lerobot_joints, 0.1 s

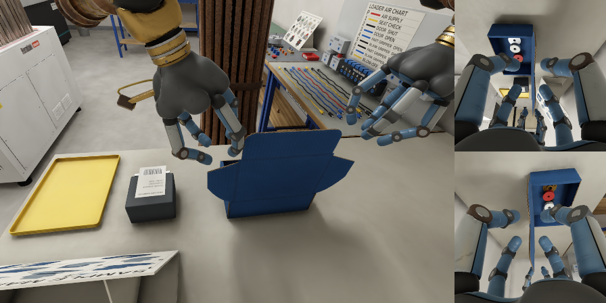R joints 37 69 -72 78 84 -89 -96, 803 -150 278, -1 39 -92, -68 67 29, 54, tips 0 -37 179, 37 0 179, 0 37 179, -37 0 179. L joints 45 80 -86 85 97 -78 -94, 778 189 294, 0 -39 -92, 66 69 -29, 55, tips 0 37 179, 37 0 179, 0 -37 179, -37 0 179. Torso joints 500. Base. Camera 1144 -183 549, -76 12 -64, 11 99 6
{"right_j1.pos": 36.7, "right_j2.pos": 69.3, "right_j3.pos": -71.5, "right_j4.pos": 78.1, "right_j5.pos": 83.9, "right_j6.pos": -89.1, "right_j7.pos": -96.2, "right_grip.pos": 28, "right_thumb_x.pos": 0.0, "right_thumb_y.pos": -36.9, "right_thumb_z.pos": 179.0, "right_index_x.pos": 37.3, "right_index_y.pos": 0.0, "right_index_z.pos": 178.9, "right_middle_x.pos": 0.0, "right_middle_y.pos": 37.2, "right_middle_z.pos": 178.8, "right_ring_x.pos": -37.2, "right_ring_y.pos": 0.2, "right_ring_z.pos": 178.6, "left_j1.pos": 45.5, "left_j2.pos": 80.1, "left_j3.pos": -85.8, "left_j4.pos": 84.7, "left_j5.pos": 97.5, "left_j6.pos": -78.4, "left_j7.pos": -94.0, "left_grip.pos": 28, "left_thumb_x.pos": 0.0, "left_thumb_y.pos": 37.5, "left_thumb_z.pos": 179.0, "left_index_x.pos": 36.9, "left_index_y.pos": -0.1, "left_index_z.pos": 179.0, "left_middle_x.pos": -0.2, "left_middle_y.pos": -36.9, "left_middle_z.pos": 179.0, "left_ring_x.pos": -37.0, "left_ring_y.pos": 0.3, "left_ring_z.pos": 178.8, "t1.pos": 500.0, "forward.pos": 0.0, "left.pos": 0.0, "turn_left.pos": 0.0}

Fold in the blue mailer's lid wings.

{"right_j1.pos": 36.9, "right_j2.pos": 67.8, "right_j3.pos": -72.3, "right_j4.pos": 78.0, "right_j5.pos": 82.1, "right_j6.pos": -88.0, "right_j7.pos": -96.5, "right_grip.pos": 28, "right_thumb_x.pos": 0.0, "right_thumb_y.pos": -37.0, "right_thumb_z.pos": 179.4, "right_index_x.pos": 36.6, "right_index_y.pos": 0.0, "right_index_z.pos": 178.9, "right_middle_x.pos": 0.0, "right_middle_y.pos": 37.1, "right_middle_z.pos": 179.2, "right_ring_x.pos": -37.5, "right_ring_y.pos": 0.2, "right_ring_z.pos": 178.6, "left_j1.pos": 46.9, "left_j2.pos": 78.9, "left_j3.pos": -86.4, "left_j4.pos": 84.9, "left_j5.pos": 96.3, "left_j6.pos": -78.1, "left_j7.pos": -95.3, "left_grip.pos": 28, "left_thumb_x.pos": 0.0, "left_thumb_y.pos": 37.5, "left_thumb_z.pos": 179.0, "left_index_x.pos": 37.0, "left_index_y.pos": -0.2, "left_index_z.pos": 178.9, "left_middle_x.pos": -0.2, "left_middle_y.pos": -37.0, "left_middle_z.pos": 179.0, "left_ring_x.pos": -37.1, "left_ring_y.pos": 0.3, "left_ring_z.pos": 178.8, "t1.pos": 500.2, "forward.pos": 0.1, "left.pos": 0.0, "turn_left.pos": 0.0}
